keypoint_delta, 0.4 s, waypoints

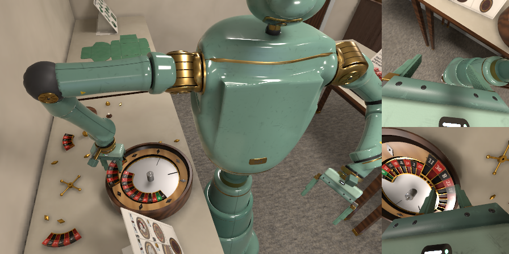R -286 782 590, 0 100 0, -100 0 6, 45. L 444 728 404, -53 77 -35, -56 0 83, 110. Base. Camera 1754, 2 68 73, 100 -3 0

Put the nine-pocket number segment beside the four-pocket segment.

R544503545474502487506497531 L500500500 B500500500
